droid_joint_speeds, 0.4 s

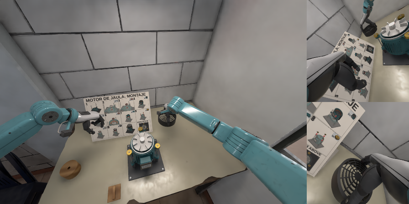R joints 60 18 -62 73 26 -67 51, 618 -116 904, 0 0 -100, 100 -1 0, 96, tips 16 -21 118, 21 112 120, 4 112 122. L joints 40 61 -36 113 68 -64 2, 469 273 988, 0 0 -100, -80 60 1, 20, tips 15 -23 124, 15 -71 126, 6 -44 74. Torso joints 362. Base. Camera 136 -3 1429, 77 -3 -63, -4 -100 0

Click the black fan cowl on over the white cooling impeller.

[0.13, 0.12, 0.08, 0.69, 0.25, -0.48, -0.13, 0.00, -0.004, -0.002, -0.001, 0.000, 0.000, 0.000, 0.000, 0.000, 0.000, 0.00, 0.00, 0.00, 0.00, 0.00, 0.00, 0.00, 0.79, 0.000, 0.000, 0.000, 0.000, 0.000, 0.000, 0.000, 0.000, 0.000, 0.001, 0.000, 0.000, 0.000]
